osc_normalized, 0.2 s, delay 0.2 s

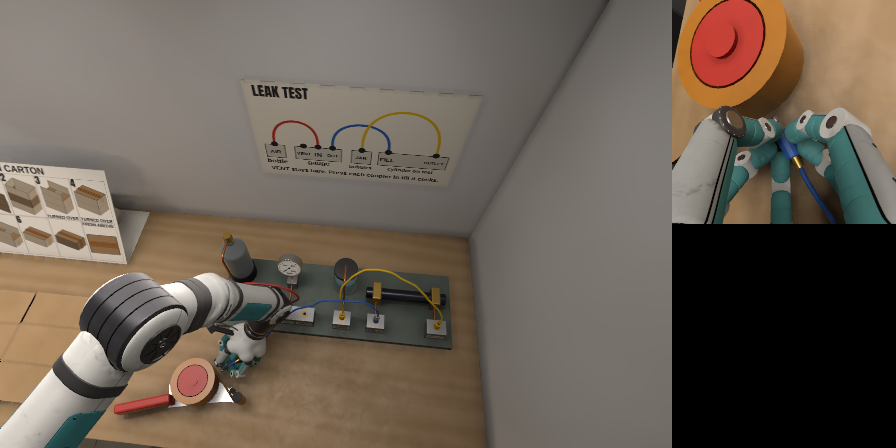R 445 -52 22, -52 35 -78, 65 -44 -62, 20, tips 0 -16 144, 14 -5 142, 14 13 144, -13 13 144, -14 -4 142. Base. Camera 337 -389 1069, 49 19 -85, 37 -93 0

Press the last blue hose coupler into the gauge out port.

[0.000, 0.000, 0.000, 0.000, 0.000, 0.000, 0.98, 0.000, -0.006, 0.003, 0.000, 0.002, 0.007, 0.000, 0.000, 0.000, 0.000, 0.000, 0.000, -0.008, -0.005, 0.004, 0.000, 0.000, 0.000]
